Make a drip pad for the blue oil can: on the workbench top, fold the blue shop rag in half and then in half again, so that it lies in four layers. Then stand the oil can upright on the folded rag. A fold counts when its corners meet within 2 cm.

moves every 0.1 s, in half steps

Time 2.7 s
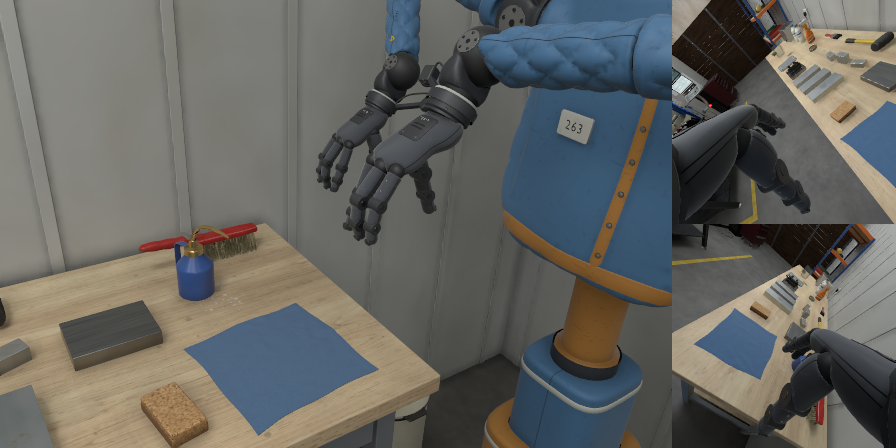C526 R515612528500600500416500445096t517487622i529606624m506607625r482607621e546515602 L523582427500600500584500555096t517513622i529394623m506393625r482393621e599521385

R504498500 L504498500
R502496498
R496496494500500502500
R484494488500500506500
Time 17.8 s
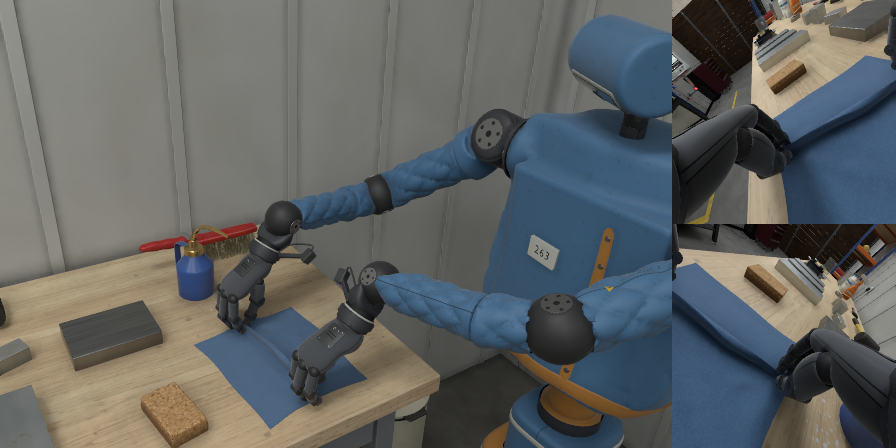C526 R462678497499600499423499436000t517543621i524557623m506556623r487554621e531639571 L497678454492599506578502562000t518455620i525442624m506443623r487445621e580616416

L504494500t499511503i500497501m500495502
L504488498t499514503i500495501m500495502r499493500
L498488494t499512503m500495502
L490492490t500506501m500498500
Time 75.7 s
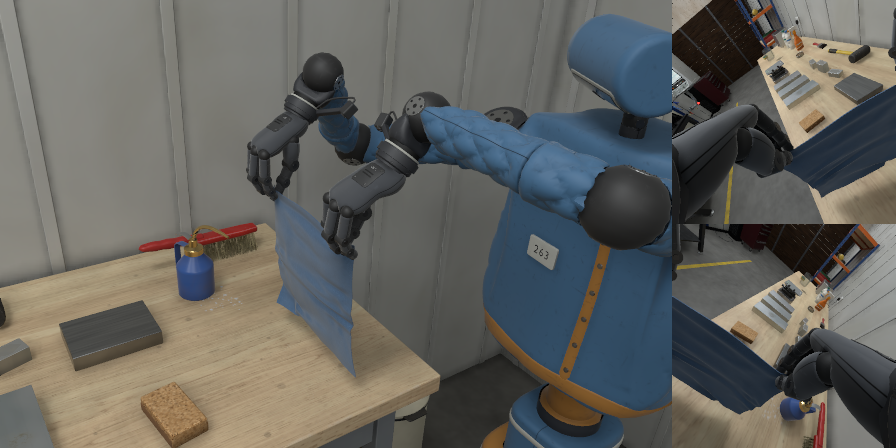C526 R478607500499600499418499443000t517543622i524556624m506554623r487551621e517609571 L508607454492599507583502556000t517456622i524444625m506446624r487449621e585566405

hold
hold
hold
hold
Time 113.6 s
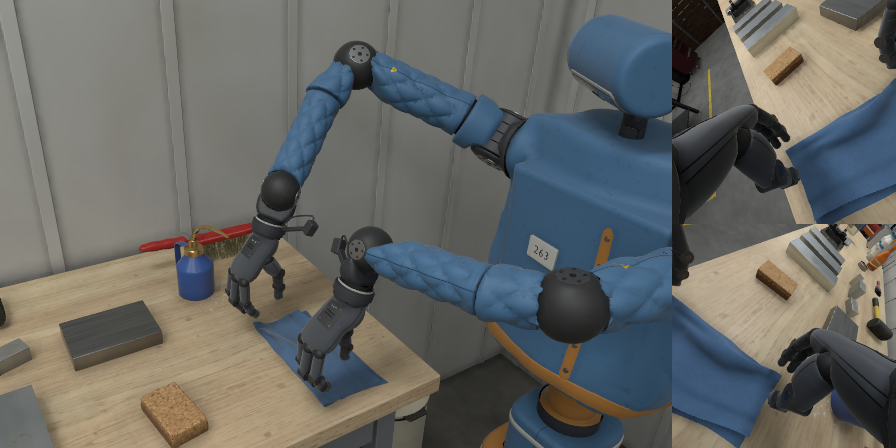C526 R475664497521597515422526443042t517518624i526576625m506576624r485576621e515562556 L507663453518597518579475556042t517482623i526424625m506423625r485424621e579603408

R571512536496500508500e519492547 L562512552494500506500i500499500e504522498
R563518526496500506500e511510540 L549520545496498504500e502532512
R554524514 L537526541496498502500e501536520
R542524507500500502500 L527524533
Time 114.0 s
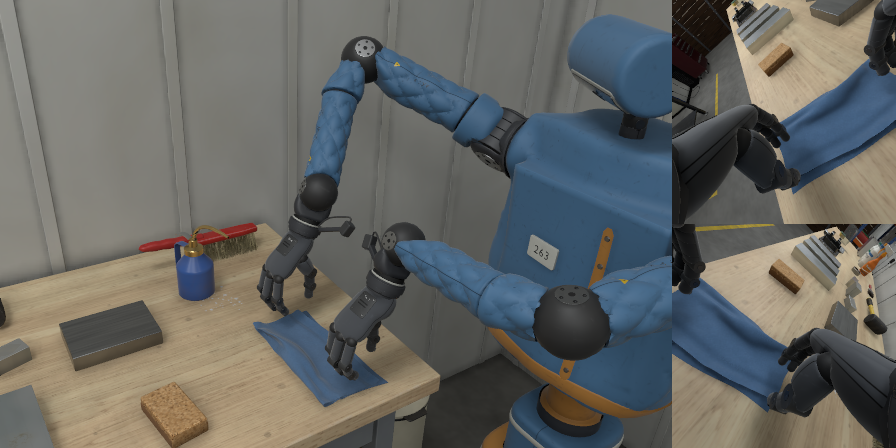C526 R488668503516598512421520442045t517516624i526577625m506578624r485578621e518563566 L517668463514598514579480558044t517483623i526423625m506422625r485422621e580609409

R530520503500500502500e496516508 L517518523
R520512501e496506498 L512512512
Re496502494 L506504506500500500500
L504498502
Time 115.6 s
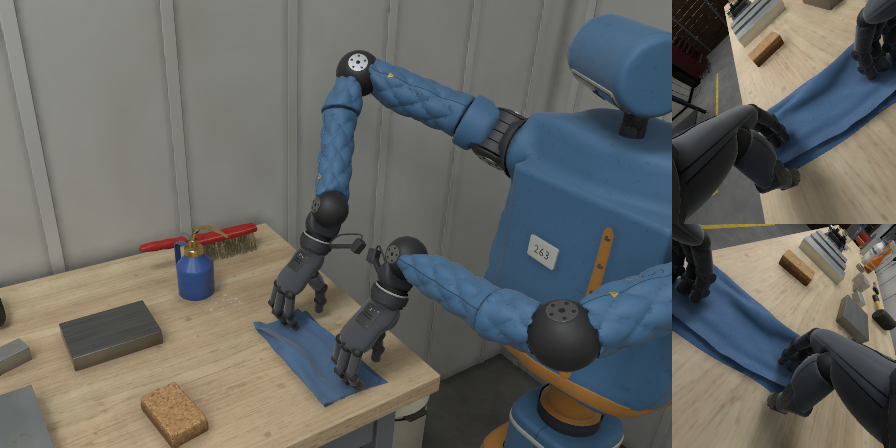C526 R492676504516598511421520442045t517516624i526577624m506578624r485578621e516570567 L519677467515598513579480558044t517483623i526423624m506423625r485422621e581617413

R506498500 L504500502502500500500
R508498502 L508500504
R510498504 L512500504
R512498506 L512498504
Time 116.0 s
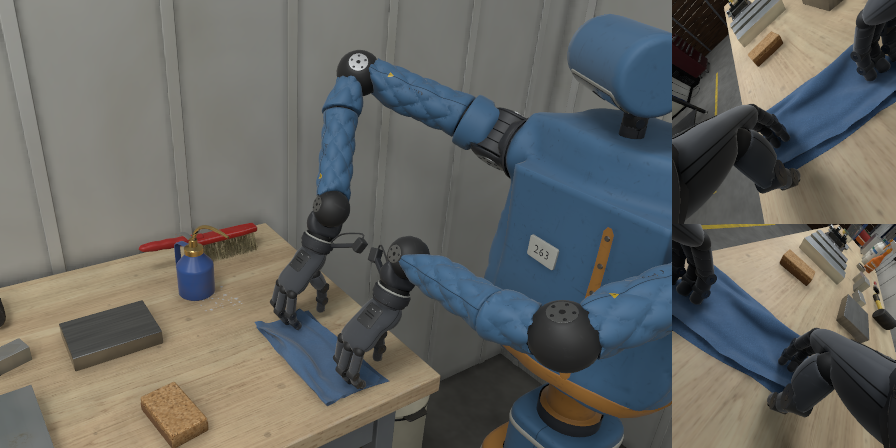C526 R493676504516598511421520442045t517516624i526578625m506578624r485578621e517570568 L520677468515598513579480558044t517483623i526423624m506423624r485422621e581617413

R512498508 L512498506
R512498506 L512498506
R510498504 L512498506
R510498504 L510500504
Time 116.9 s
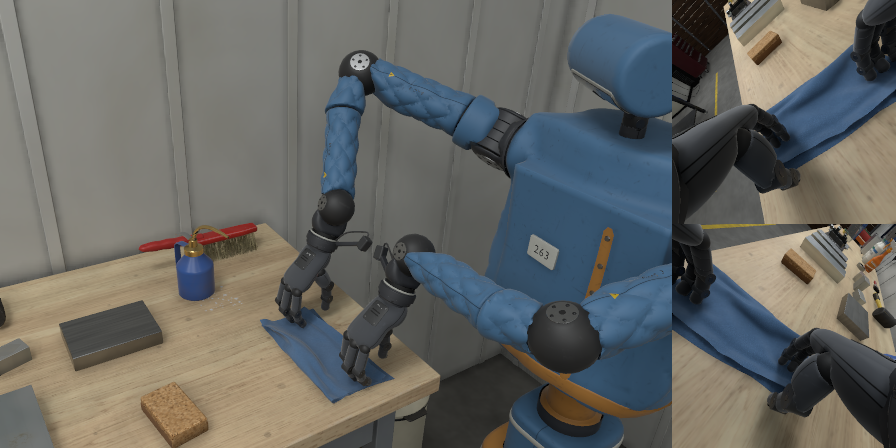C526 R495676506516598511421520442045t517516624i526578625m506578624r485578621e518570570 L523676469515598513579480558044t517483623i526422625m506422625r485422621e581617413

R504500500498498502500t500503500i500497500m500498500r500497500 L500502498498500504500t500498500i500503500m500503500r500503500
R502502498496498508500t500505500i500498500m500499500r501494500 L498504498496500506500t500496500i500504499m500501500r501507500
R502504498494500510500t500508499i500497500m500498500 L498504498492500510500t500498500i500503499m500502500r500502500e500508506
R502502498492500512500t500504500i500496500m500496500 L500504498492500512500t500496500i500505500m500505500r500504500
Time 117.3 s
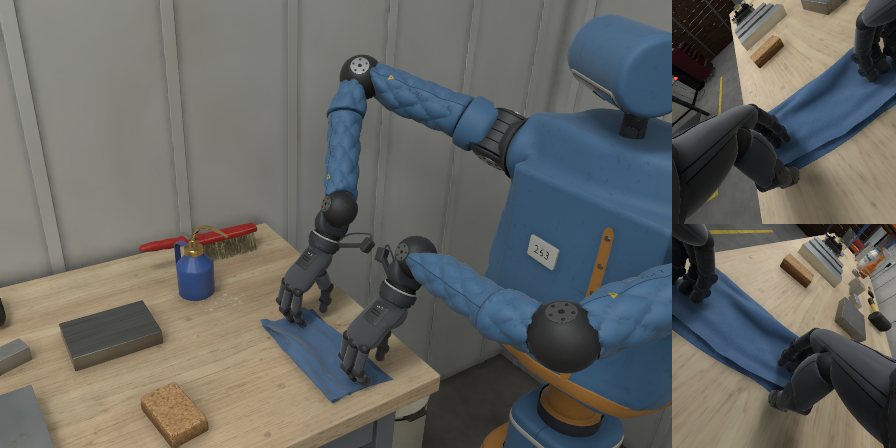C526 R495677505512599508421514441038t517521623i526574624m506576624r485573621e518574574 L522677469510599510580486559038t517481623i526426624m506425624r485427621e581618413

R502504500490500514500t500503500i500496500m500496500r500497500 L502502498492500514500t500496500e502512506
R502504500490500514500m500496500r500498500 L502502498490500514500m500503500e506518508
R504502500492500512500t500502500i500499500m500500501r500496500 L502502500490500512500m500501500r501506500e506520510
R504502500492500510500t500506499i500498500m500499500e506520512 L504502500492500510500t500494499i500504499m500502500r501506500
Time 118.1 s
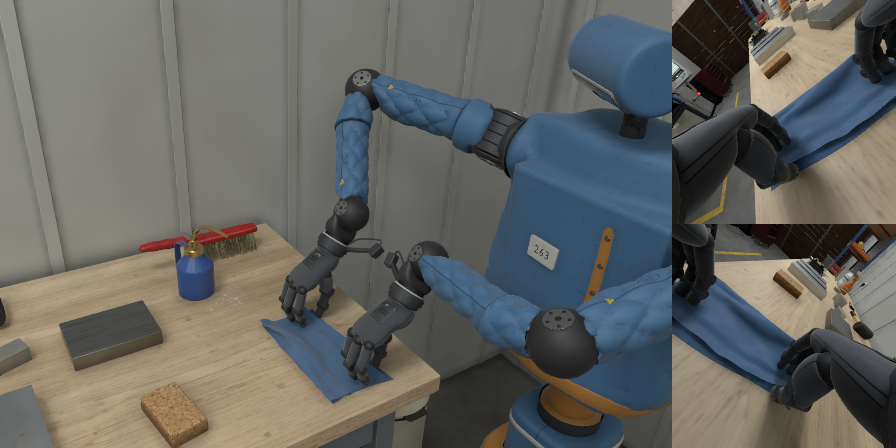C526 R495678505499600499420499440025t517528623i526569624m506570624r486566621e521582582 L521678469498600501581502559029t517476624i526431625m506430625r485431621e582621415

Rt500504499r500498500
Rt500502500i500497500m500498500r500497500
Lm500499500
Rt500499500i500499500
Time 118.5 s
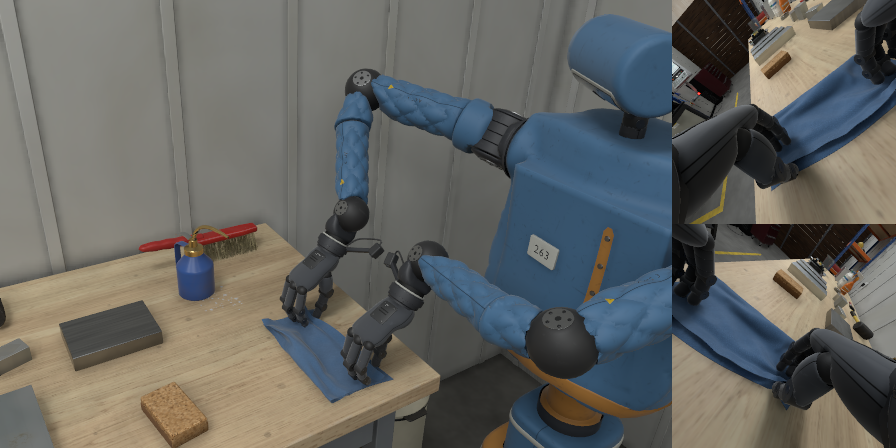C526 R495678505499600499420499440017t517532622i525565624m506567624r486563621e521582582 L521678469498600501581502559029t517476624i526430625m506430625r485430621e582621415

Rm500499500r500498500 Lt500501500
Rt500498501
hold
R502498500504502496500t500498500 L500498498504500496500t500498500i500501500m500501500r500504500
R500496498512502486500t500497500i500502500m500501500r500503500 L498496496510500488500t500492498i500504499m500502499r500505500e504506494
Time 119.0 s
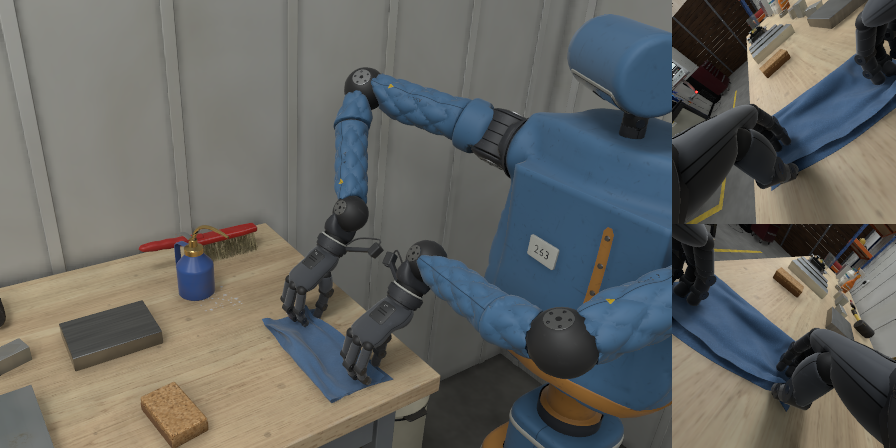C526 R495678505502600501419502441020t517530623i525566624m506566624r486561621e521581581 L521678469500600503581498559028t517475624i526431625m506431625r486432621e582621415

R496494496517500478500i500501500r500505500 L496496492515500480500t501487497i500506499m500503499
R494494494517500478500t499497501m500500501r500505500 L494496492517500478500t501488497i500506499m500504499r500503500
R494496494515500480500t500499501r500499500 L494494492515500480500i500504499
R494496494512500484500t500504499i500499500r500496500 L494494494513500482500t500496499i500503499m500502500r500502500
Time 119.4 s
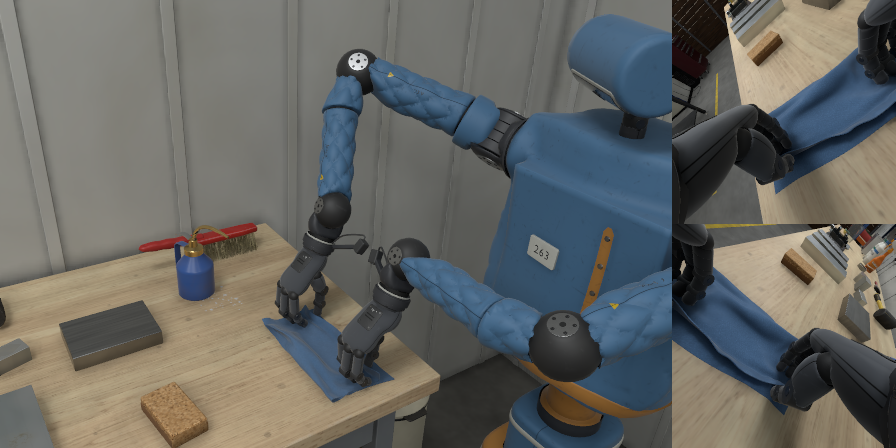C526 R494677504518598513421522442022t517527624i525565624m506565624r486565621e516569567 L520677467516598514579479558010t518462621i525437623m506435623r486436621e583621414

R494496494510502488500t501511497i500497499m500498499 L494496496510500486500t500497500i500503500m500502500r500502500
R494498494506502490500t501514496i500495499m500497499r500497500 L496498496508500490500
R494498494504500494500m500498499e495490470 L496498494t500498500i500502500m500502500r500502500
R496498494t500505499e496498486 L498498494502500498500t500497499i500503499m500503500r500503500
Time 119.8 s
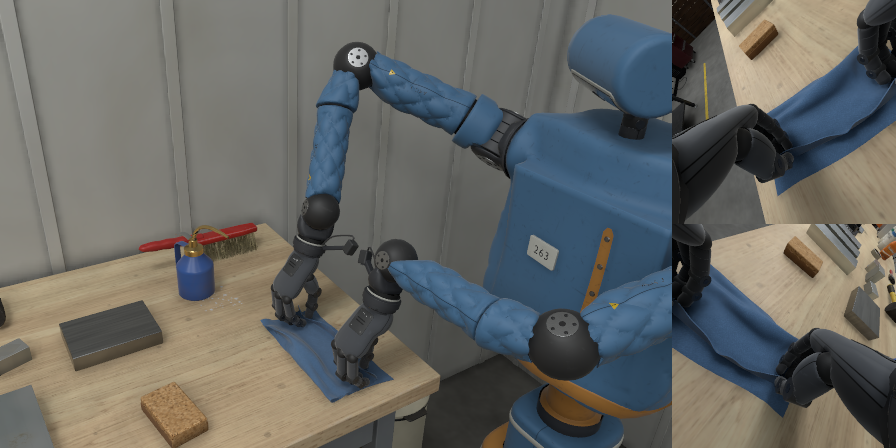C526 R492677503524596517423529444004t518541620i525560623m506563623r486561621e515564557 L519677467523596519577470556004t518460621i525440623m506438623r486439621e582621414

R498498496t500502500i500498500m500499500r500499500e496504492 L498498496
R500498496i500498500r500499500e496508498 L498498496i500502500
R500498496t500502500m500498500r500498500e496512500 L500498498t500498500m500501500r500501500
Rt500502500i500498500 L500500498i500501500r500501500
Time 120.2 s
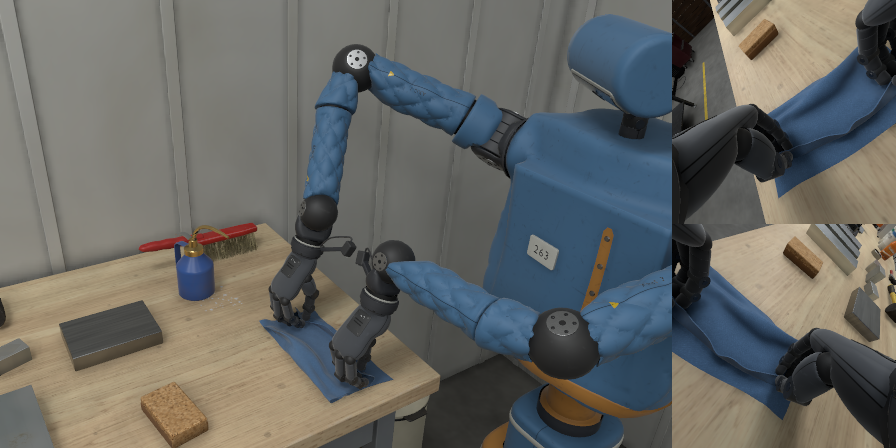C526 R491677502524596517423529444001t518542620i525558623m506561623r486559621e514565557 L518678466523595519577470556000t518458620i525442623m506440623r486441621e582621414

Rt500502500i500498500m500498500r500498500 L502498498t500498500i500502500m500501500r500502500
Rt500502499r500498500 Lt500498500
R504498500t500503499i500497499m500498500r500498500 Lm500501500r500502500
Lt500497499i500503499m500502500
Lr500502500
Rm500499500r500499500 Li500503499
Lt501497499m500501500
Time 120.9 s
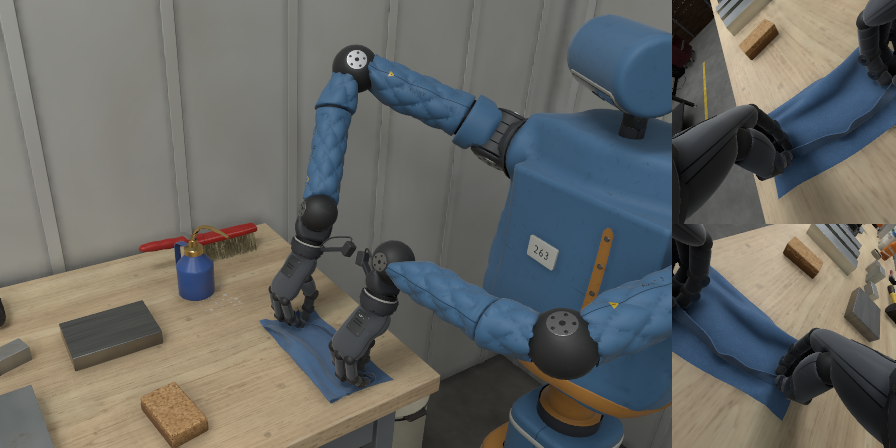C526 R491677502524596517423529444000t517543620i524557623m506558623r487556621e514565557 L518678466523595519577470556000t517457620i524443623m506442623r487444621e582621414

Rt501503499
R504494502496500504500i500497499 L504496500496500506500i500504499
R508490504490498512500 L508490502490500514500
R512488506485498520500 L512486506485500522500t500496499
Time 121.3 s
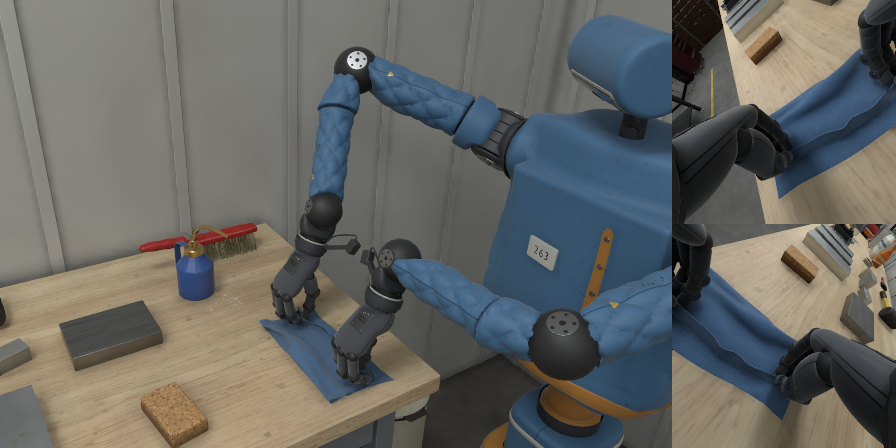C526 R492676503518598513422522442000t518543620i524557623m506558623r487556621e515567562 L518677466516598514579479558000t518457621i524443623m506443623r487445621e582620414

R514490508483500526500 L514488508481500525500
R514492508481500527500 L516492508479500527500m500501500r500501500
R514494508479500527500 L516494510481500527500t501496499e500506510
R514496508479500527500 L516498508481500525500e500510514
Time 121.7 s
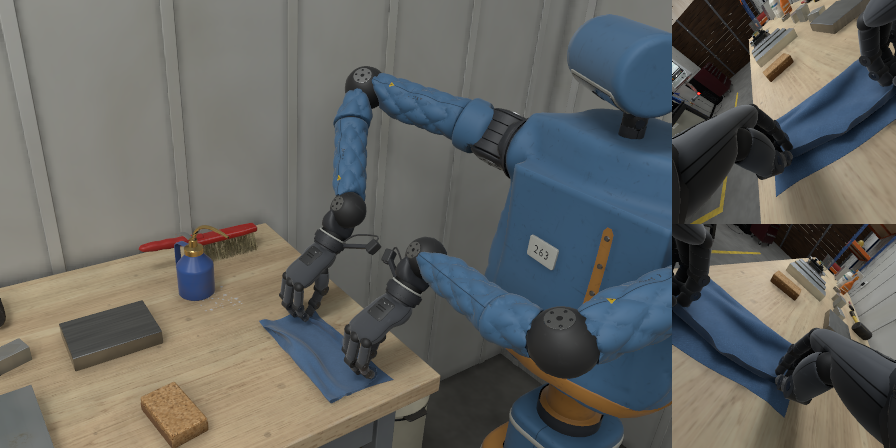C526 R493675504497600497419496441000t518543620i524557623m506558623r487556621e521581582 L520675468495600499581504559000t517456621i524443624m506443623r487445621e582620414

R516500510481500527500e531552551 L516502508479500525500i500505499e501514518
R516502508481500527500e525538535 L516502508481500527500t501496499m500501500e505524522
R516502508481500527500m500499500e521532527 L516504510481500525500r500501500e505522522
R514504508483500526500e514526516 L516504508483500524500t501495498e497504524
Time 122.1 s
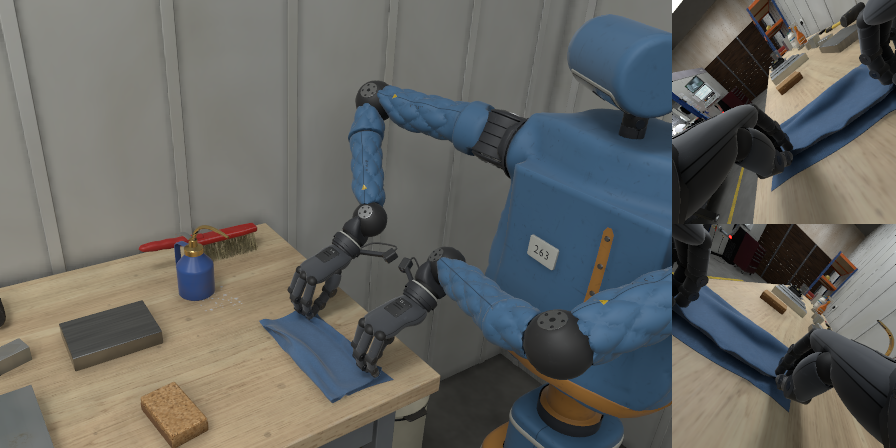C526 R496676506477596483423472443000t518544620i524556623m506558623r487556621e528591591 L523677469476596485577529556000t517457621i524443624m506444623r487446621e583624418

R512504506483500522500t500502500i500498500e504516506 L512504506485500522500t501494498i500506498m500502500e489486524
R508500502488498514500r500499500e498506498 L508502504490500516500r500501500e489482522
R506498500496498506500t500503500
Ri500497499m500499500
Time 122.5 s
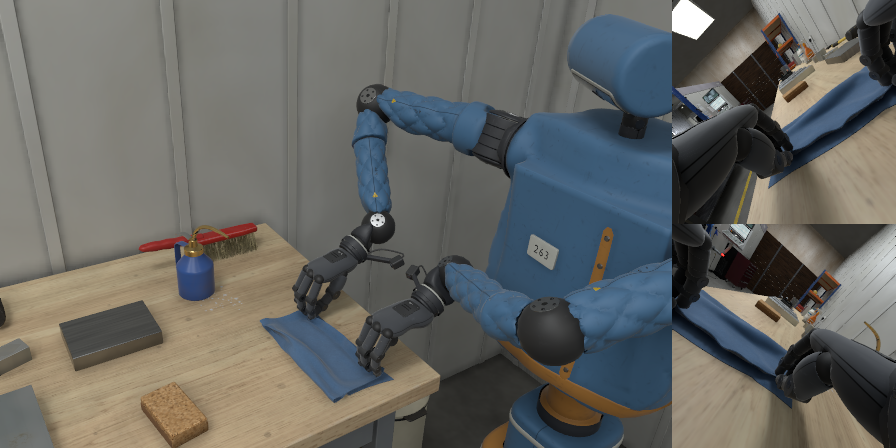C526 R496677507469592477426461445000t517545621i524556623m506557623r487555621e529593592 L523677470467592479574539554000t517457621i524443624m506445624r487447621e581622422

Rt501504499i500496499r500499500
Rm500498500r500498500
hold
R504496500t501504498m500498499 L506498500
R508496502i500496499m500498499 L508498502
R510498506e500496500 L512498504
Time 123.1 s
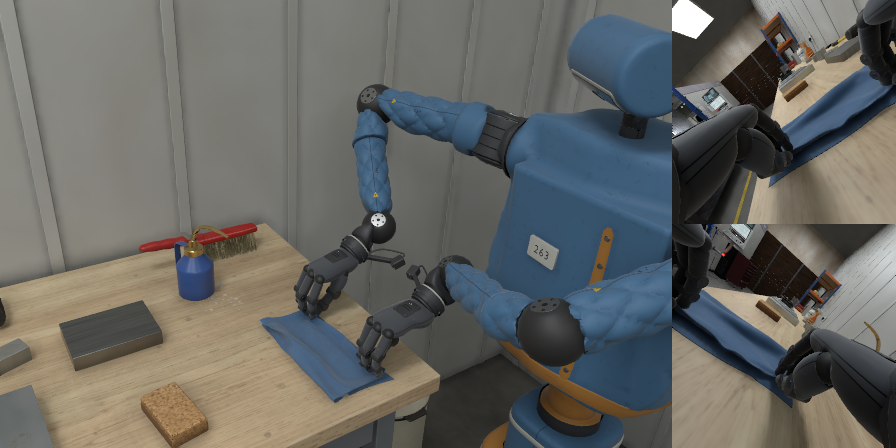C526 R497677507469592477426461445000t518545621i524555624m506556624r487553621e529593592 L524677470467592479574539555000t517457621i524443624m506445624r487447621e581622422

R512498508e500494500 L514498508
R512496506e500496500 L514498508
R512498506e502498502 L512498506498500500500
R510498504e502498502 L510498504
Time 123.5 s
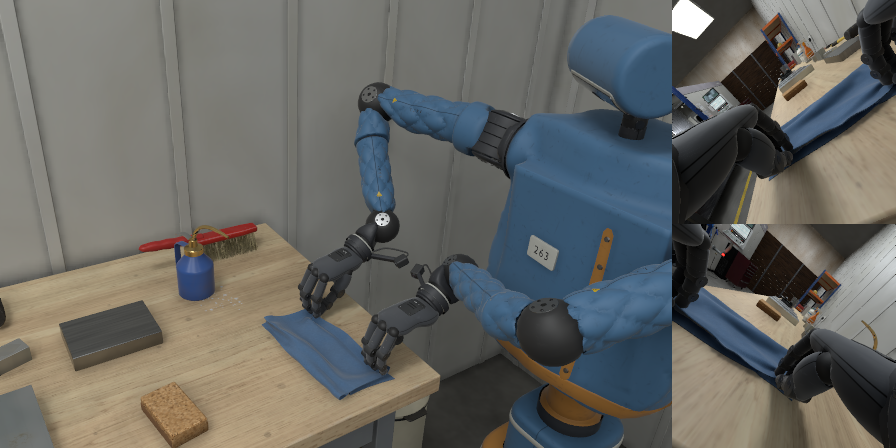C526 R499677509469592477426461445000t517544621i524555624m506556624r487553621e530592593 L526677472467592478574539554000t517457621i524443624m506445624r487447621e581623423

R508498502e494494494
R506498502e494494494 L506496502
R504496500
hold
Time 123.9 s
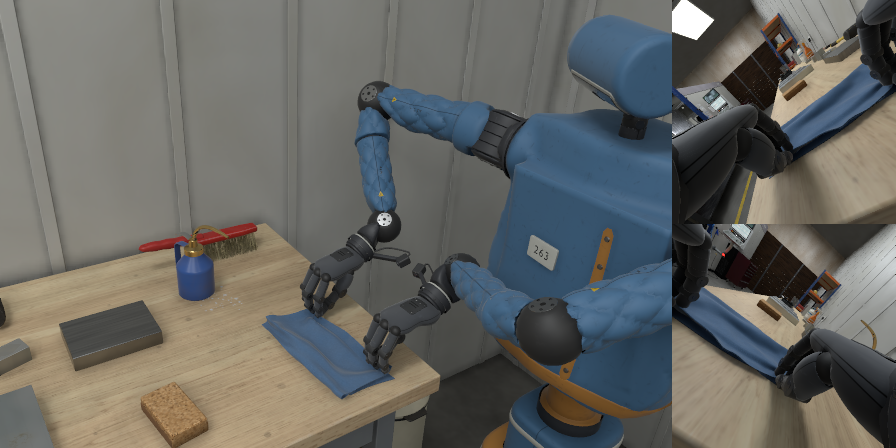C526 R500677509469592477426461445000t517544621i524555624m506556624r487553621e529591593 L527677472467592478574539554000t517457621i524443624m506445624r487447621e581623423

hold
R506498504502502498500 L504498500504500496500
R510500506506502492500 L508498504508500490500e504508492
R512498506512500484500t500501500i500499499m500500499r500502500 L510498504512500484500t500498500i500504499m500499500r500498500e510518488
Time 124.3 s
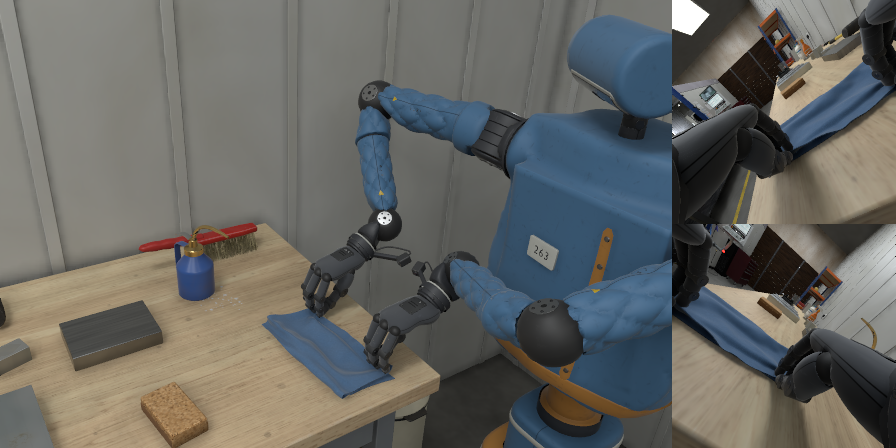C526 R501678510472594479424465445000t517544621i524555624m506556624r487553621e530591593 L527677473471594481576535555000t517457621i524443624m506445624r487447621e582623422

R512496504515500480500t500494502i500503501m500502501r500505500 L510498504517500478500t500505501i500499500m500497500r500495500e512522484
R512496504517500476500t499484503i501511501m500510501r499507499 L512498504519500477500t500515502i501492501m500490501r499487500e508516486
R512498506519500475500t500489502i500505501m500504501r499506500 L514498506517500476500t500510502i500497501m500497501r500495500e506510488
R514496508519500477500t500487501i501508500m500507500r499509500e479442461 L514496508517500478500t500510501i501493500m500494500r499493500
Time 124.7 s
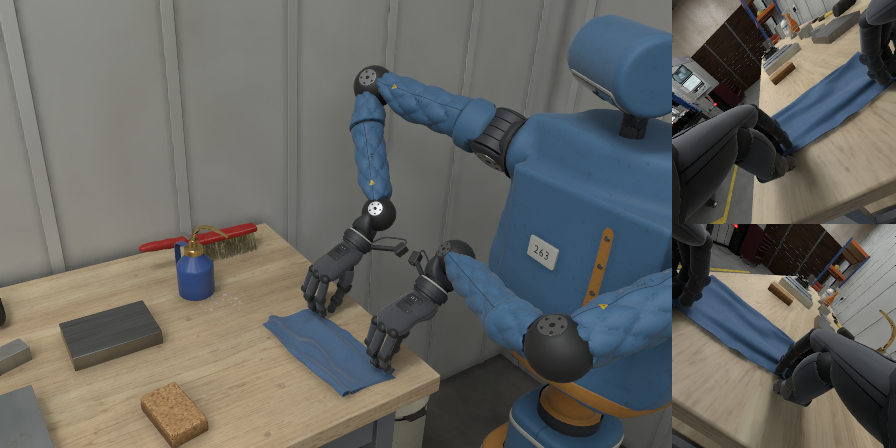C526 R503678512488599491420486442012t517534623i525563625m506563624r486560620e525580587 L530678475488599494580514559012t517467623i525438625m506438625r486438621e584627419

R518496513517500478500t500493501i500502500m500501500r500505501e485446464 L518496511517500478500t500504501i500498500m500498500r500498500
R520490513512500484500t500488500i501507500m500507500r499508500e489448464 L520490511513500482500t500508500i501493500m500493500r499493500
R518482511510500488500t500496500i500502500m500502500r500503500e495450468 L518484511508500488500t500502500i500499500m500498500r500498500
R514470506506500490500t500494500i501507500m500507500r499507500 L512470506506500492500t500506500i501494500m500494500r499494500
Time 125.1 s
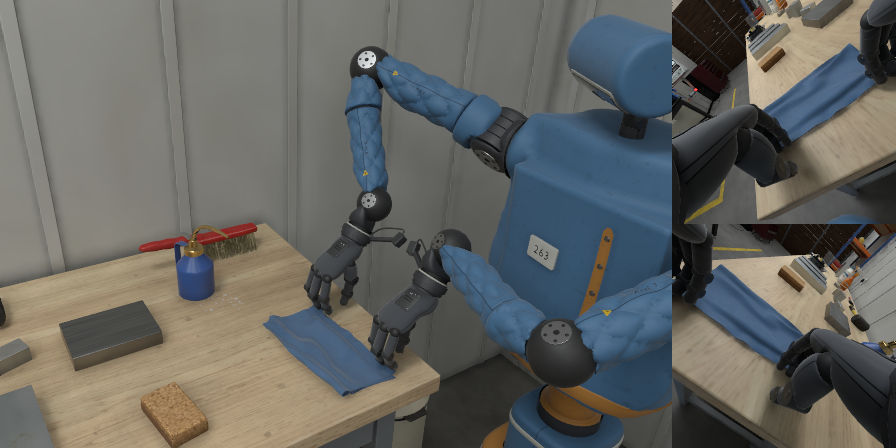C526 R507676515502600502419502441028t517523623i525568625m506568624r486568621e524569580 L534676478501600503581497559024t517474624i525433625m506433625r486433621e584628418

R508458504504500494500t500494500i501508500m500509500r499509500 L508458504504500494500t500509500i501490500m500491500r499491500e488472496
R504452502 L504452500i501491500m500491500e482456493
R502452498 L500450498e482452493
R500460496 L500460498e486458496
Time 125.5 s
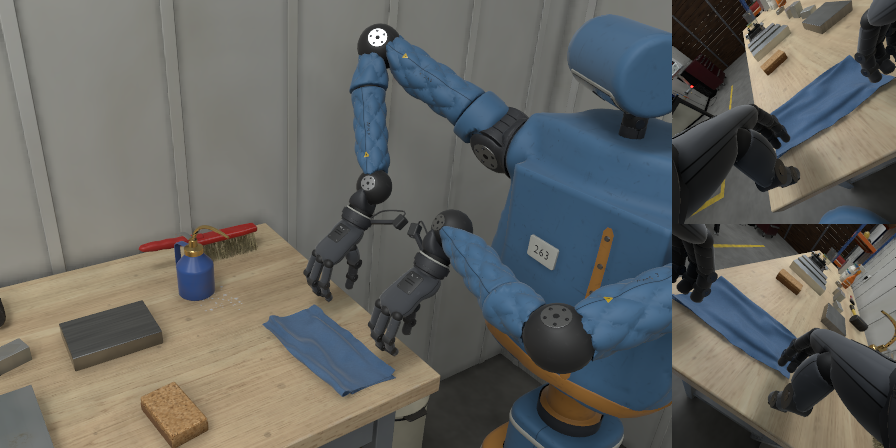C526 R508667515504600503419505441042t517518623i526576625m506576624r485577621e528557577 L534666478504600505580494559041t517482624i526424625m506424625r485424621e581620417

R500470498 L502472498e490470496
R502484500 L502484498e496486496
Le498496500
L502498500
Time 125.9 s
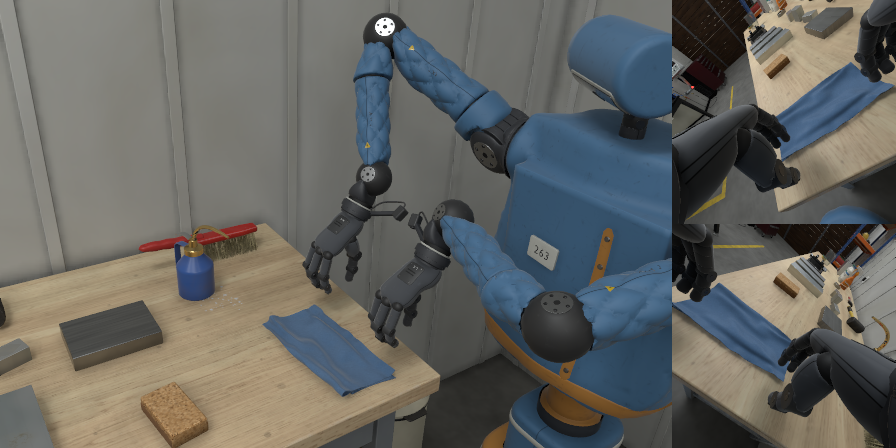C526 R508663515504600503419505441042t517518623i526576625m506577624r485577621e530552576 L534663478504600505580494559042t517482624i526424625m506423625r485424621e580616416

hold
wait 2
R502498498
R502498496
hold
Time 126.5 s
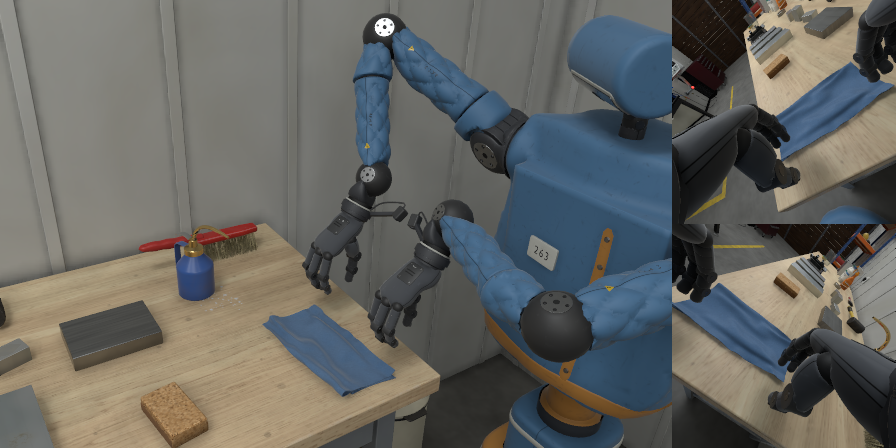C526 R507663515504600503419505441042t517518623i526576625m506577624r485577621e529552575 L534663478504600505580494559042t517482624i526424625m506423625r485424621e580616416

hold
hold
R502496494500492500500 L510486484500502500500
R502494486500482500500 L519472467500506502500e501470462
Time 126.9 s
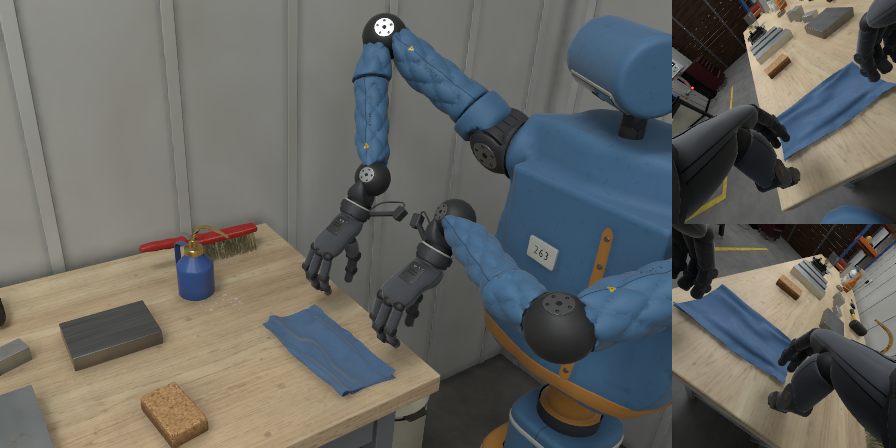C526 R507663514504600503422506438042t517518623i526576625m506577624r485577621e529552575 L535661476504600505581494558042t517482624i526424625m506423625r485424621e580615415

R503492480500472502500 L525460451500510502500e506454440
R501492476498466502500 L532454439498512500500t500501500r500499500e512454430
R501494474498466500500 L534452435498512500500e518440423
R501494474498464500500t500499500i500501500 L536456433498514502500e524418423
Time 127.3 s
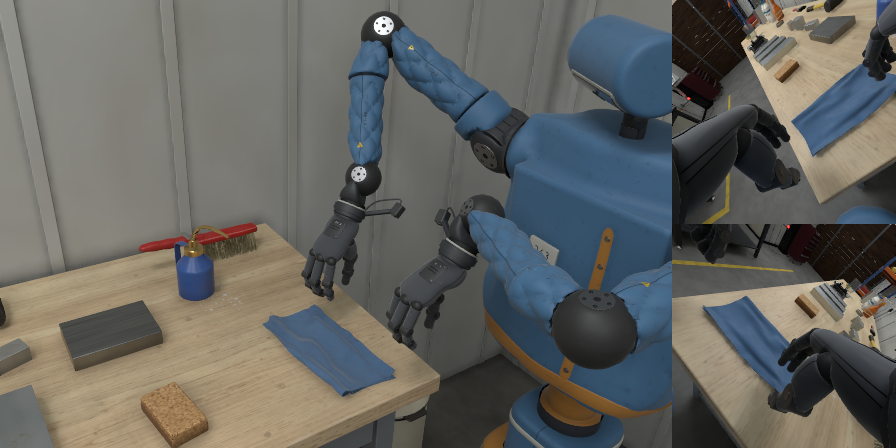C526 R507662508503600504440505420042t517518623i526576625m506577624r485577621e528551573 L542652462502600504586496550043t517483624i526424625m506423625r485423621e583604399

R501494474498464502500 L536460431498514502500e534432421
R501496474498466502500 L538462429498514500500i500499500m500499500
R499496474500466500500 L538466427498514500500
R499496474498464500500 L538470427498514502500
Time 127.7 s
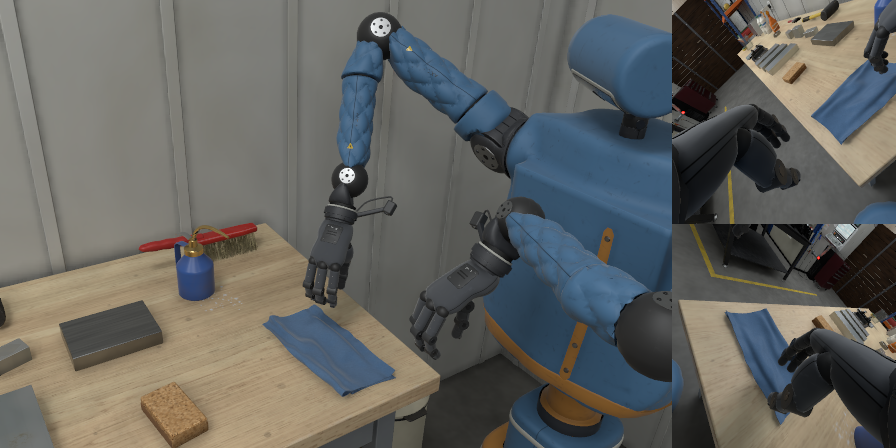C526 R506662503501600504465504407044t517517623i526577625m506577624r485577621e526551569 L549644446501600502591498540044t517483624i526423625m506423625r485423621e593593382

R501496474498464500500 L538474425498514502500
R501496476498464502500 L538476427498514500500t500501500
R501496474498464502500 L534480435498512500500
R501498474498466500500 L530484445498510502500
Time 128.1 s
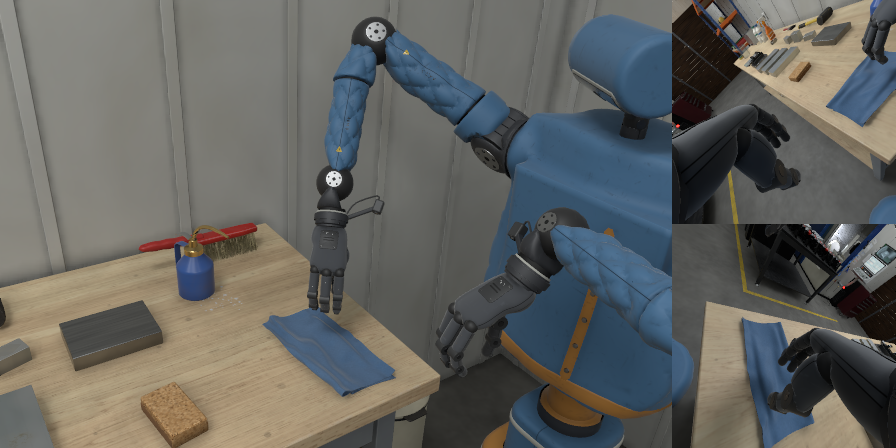C526 R506662497500600502492502400044t517517623i526577625m506577624r485577621e523553565 L557640431500600501595499531044t517484624i526423625m506423625r485423621e609589366

R501500474498466500500 L523490459498508502500
R501502474498464500500 L517492470500506500500
R499504474498464500500 L508494486
R499508474498466500500m500501500
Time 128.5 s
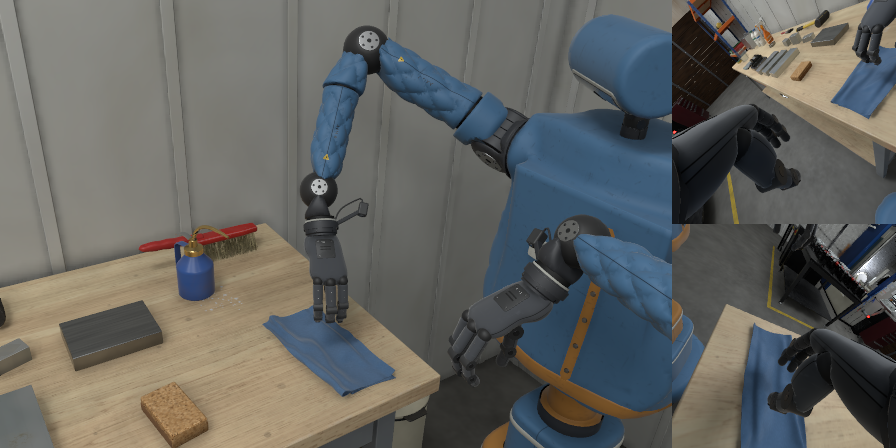C526 R505663491500600501520501402044t517517623i526577625m506577624r485577621e519556559 L560639426500600501596500527044t517484624i526423625m506423625r485423621e618588361

R499512476498466500500 L502498500
R501512476498464500500
R501514474498464500500
R501516474498466500500
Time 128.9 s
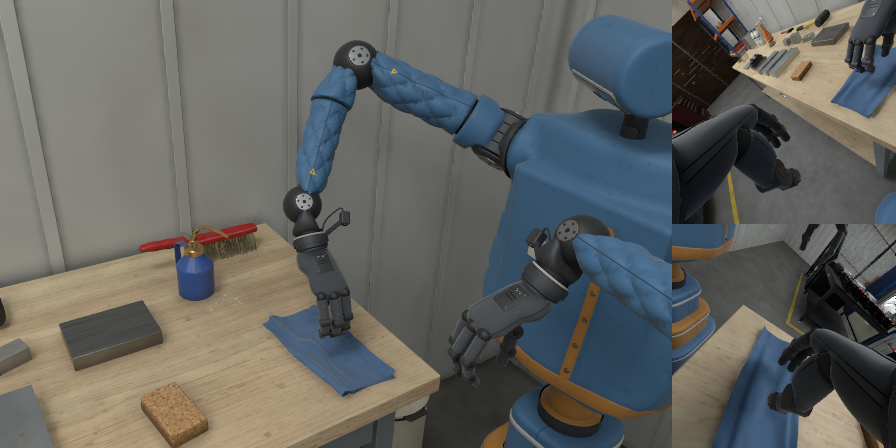C526 R505667485500600500546500411044t517517623i526577625m506577624r485577621e514562552 L560639425500600501596500528044t517484624i526423625m506423625r485423621e618588361

R501514478500470500500e483530469
R501512482500474500500e485530472
R500508486498480500500e489522476
R500504490498488500500
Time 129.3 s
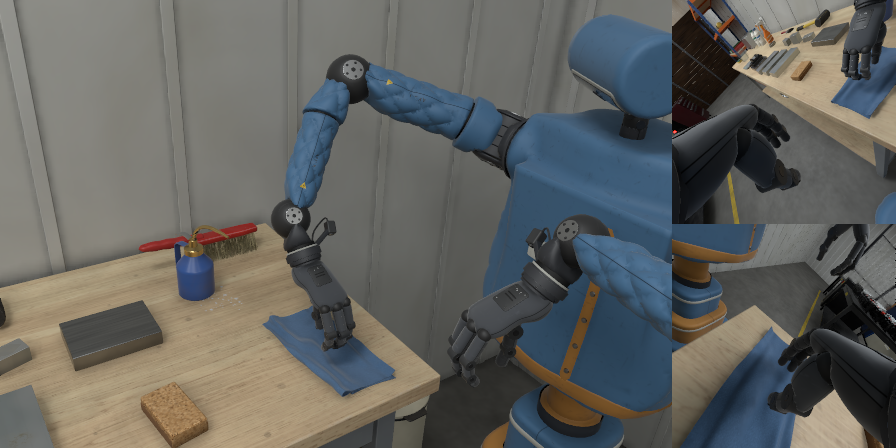C526 R504670481500600499561499421044t517517623i526577625m506577624r485577621e511568546 L560639425500600501596500528044t517484624i526423625m506423625r485423621e618588361

R502500496500494500500
hold
R502498500
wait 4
R502498502
hold
R502496502
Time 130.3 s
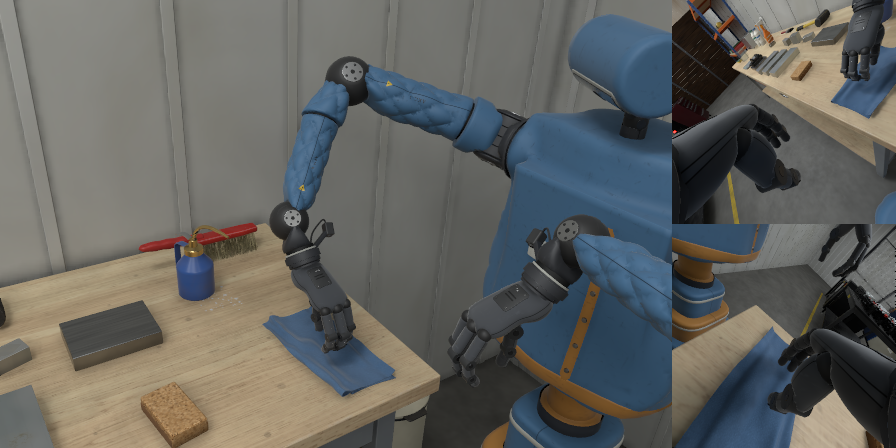C526 R504670481501600500563499422044t517517623i526577625m506577624r485577621e511568545 L560639425500600501596500528044t517484624i526423625m506423625r485423621e618588361

hold
hold
R500520500
R500542500
R502540502
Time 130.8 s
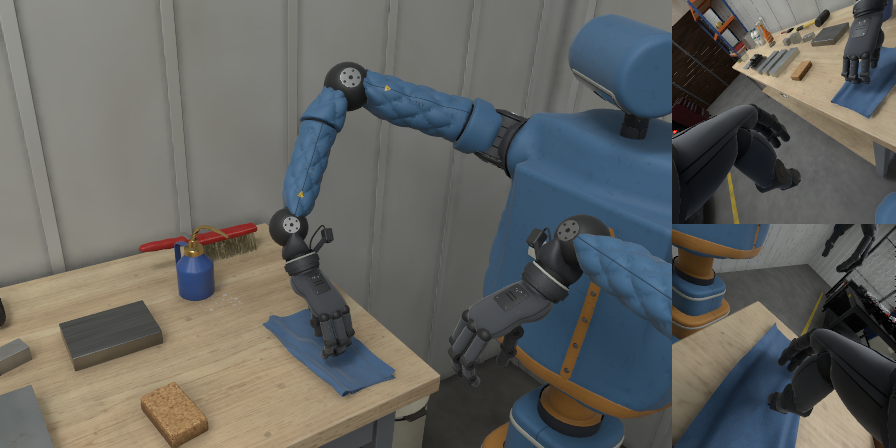C526 R504675481501600500563499422044t517517623i526577625m506578624r485577621e510572544 L560639425500600501596500528044t517484624i526423625m506423625r485423621e618588361

R502524500
R502510500
hold
hold
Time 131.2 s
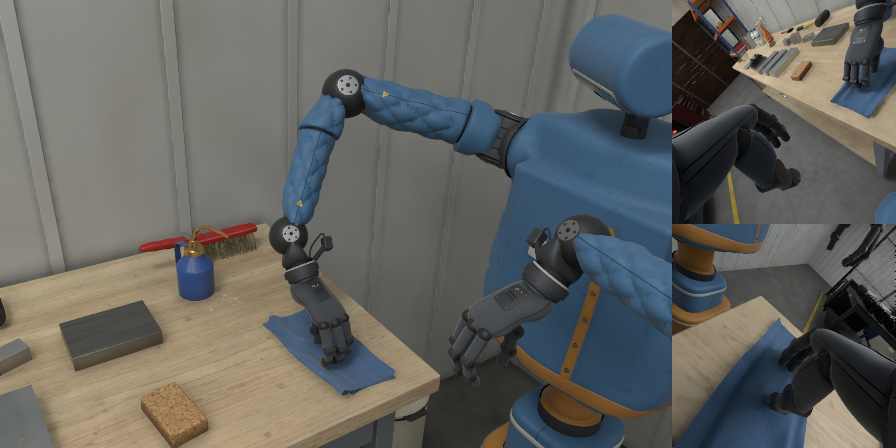C526 R504678481500600500563499422045t517516623i526577625m506577624r485577621e509574543 L560639425500600501596500528044t517484624i526423625m506423625r485423621e618588361

Ri500501500
hold
R502502502498500500500t499500500
Rm500500501 L502498500
hold
Rt499502500i500498500m500498500r500498500
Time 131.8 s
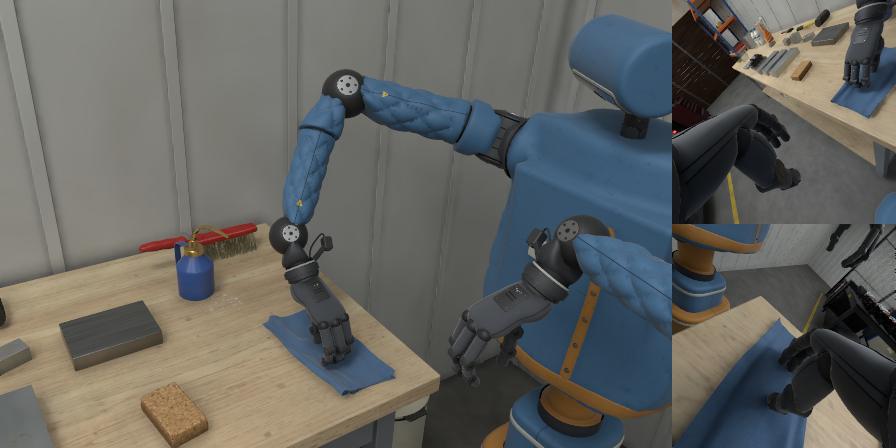C526 R504678481500600499563499422045t517516623i526577625m506577625r485577621e509574544 L560639425500600501596500528044t517484624i526423625m506423625r485423621e618588361

Rt500503500m500499500r500495500
Rt500507500i500497500m500498500
Ri500497500r500496500
Rt500507500i500497500m500498500
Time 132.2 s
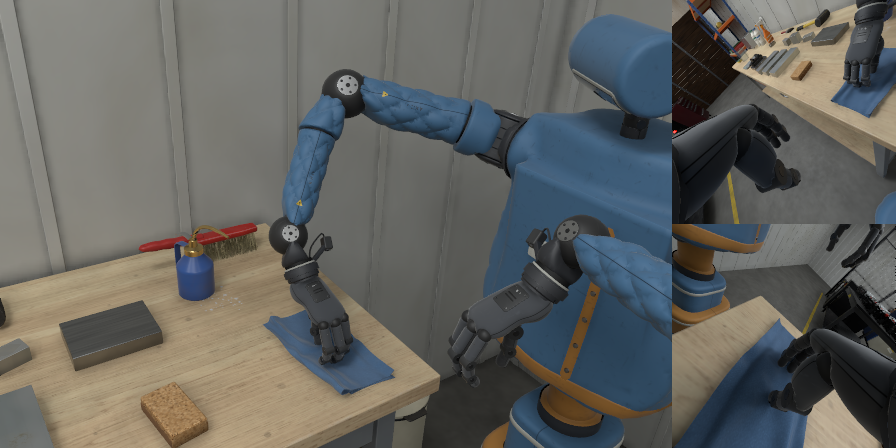C526 R504678481500600499563499422038t517520623i526574625m506575625r485572621e509574544 L560639425500600501596500528044t517484624i526423625m506423625r485423621e618588361

R504502500t500506499i500497499m500497499r500497500
Rt500506499i500497499r500497500
Ri500497500m500497500
R504500502
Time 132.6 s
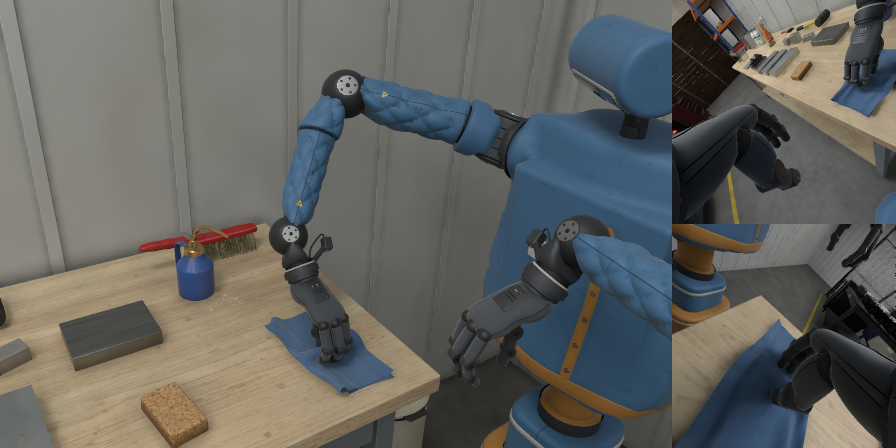C526 R504678481500600499563499422030t517525623i526570624m506572624r485568621e509574544 L560639425500600501596500528044t517484624i526423625m506423625r485423621e618588361

Rt501503500r500499500
R504502502t501503500i500498500m500498500r500498500
Rt501503500i500498500m500498500r500498500
Rt500503500i500498500m500498500r500498500
Rt500503500i500498500m500498500r500498500
Rt500503500i500498500m500498500r500498500
Rt500503500i500498500m500498500r500498500
R502502502t500503500i500498500m500498500r500498500
Rt501503500i500497500m500498500r500498500
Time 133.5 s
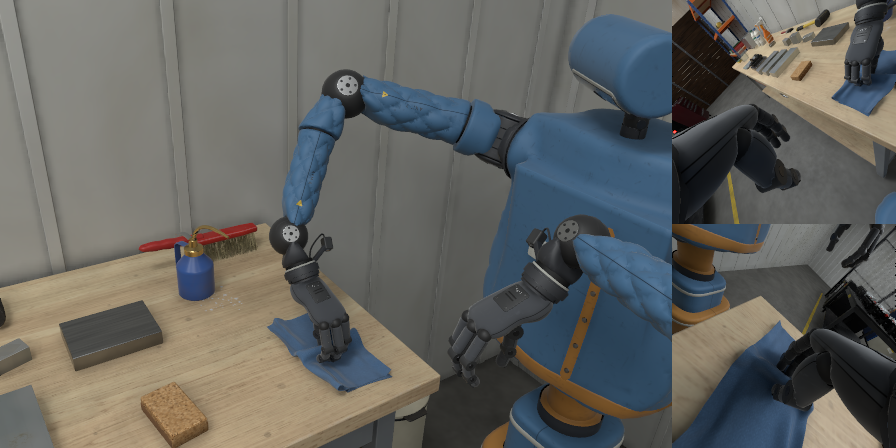C526 R504678481500600499563499422021t517530623i525566624m506568624r486564621e509574544 L560639425500600501596500528044t517484624i526423625m506423625r485423621e618588361

Rm500498500r500498500
Rt500503500i500497500m500497500r500498500
Rt500503499r500498500
Rt500504499i500498499r500498500
Ri500498499m500498499r500498500
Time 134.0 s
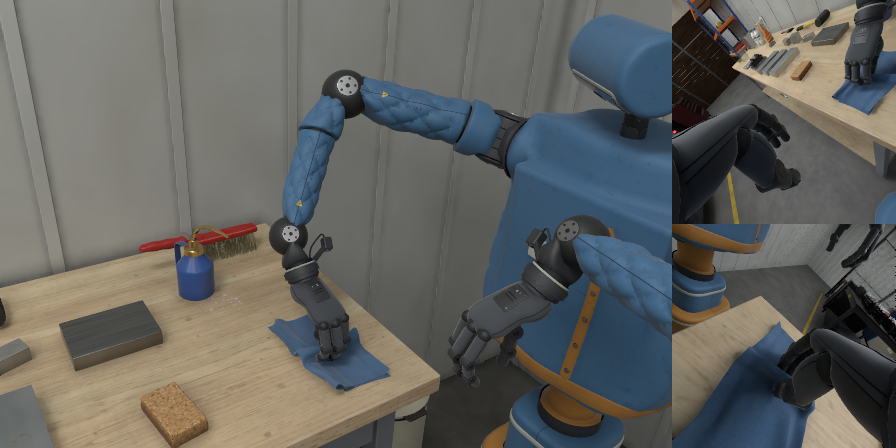C526 R504678481500600499563499422014t517533622i525563624m506565624r486561621e509575544 L560639425500600501596500528044t517484624i526423625m506423625r485423621e618588361

Rm500498500
R502502502i500499500
hold
Rr500499500
R502504502t500501500i500499500
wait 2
R502502504t501506499i500497500m500498500
Rt501512496i499493498m500496499
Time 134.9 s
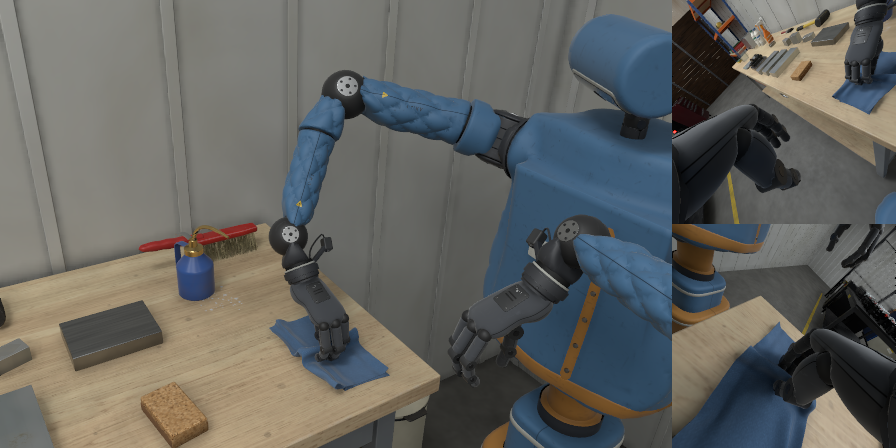C526 R504678481501600499563499422009t517536622i525560624m506562624r486559621e509575544 L560639425500600501596500528044t517484624i526423625m506423625r485423621e618588361

Rt502513496i499492498m500495499r500499500
R502502502t501510496i499493498m500496499r500498500
Rt501509497
Rm500497499r500498500
R502502502t501510497i499493498m500497499
Rt501510496m500496499r500498500
Ri499492498
